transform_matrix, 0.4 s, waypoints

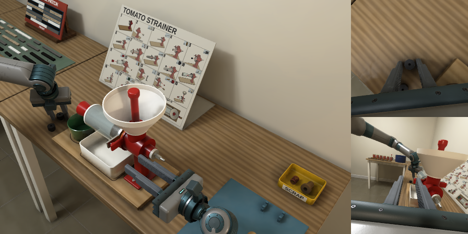R 487 -53 218, 0 100 -1, 100 0 0, 35. L 587 479 18, 24 29 -93, 76 -65 0, 39. Base. Camera 93 -508 888, 58 49 -65, 65 -76 2
right matrix: 0.003 1.000 0.004 0.487 0.007 -0.004 1.000 -0.053 1.000 -0.003 -0.007 0.218; gripper: 0.035
left matrix: 0.599 0.763 0.242 0.587 0.706 -0.646 0.290 0.479 0.378 -0.003 -0.926 0.018; gripper: 0.039
base: 0.000 0.000 0.000

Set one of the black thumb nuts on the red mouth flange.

right matrix: 0.003 1.000 0.004 0.487 0.006 -0.004 1.000 -0.053 1.000 -0.003 -0.006 0.218
left matrix: 0.599 0.763 0.245 0.587 0.705 -0.647 0.290 0.479 0.379 -0.001 -0.925 0.016; gripper: 0.000
